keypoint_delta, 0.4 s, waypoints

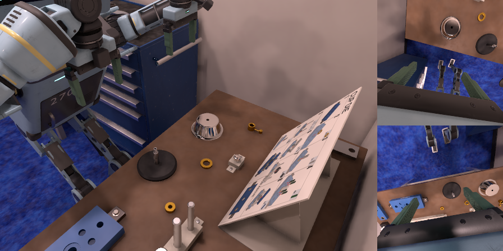R -221 370 564, 0 100 0, 58 0 81, 110. L -22 361 812, 0 100 0, -58 0 -81, 110. Base. Camera 638, 0 66 75, 100 0 0

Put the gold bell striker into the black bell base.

R504502497500500500500500500 L504502497500500500500500501 B576500500
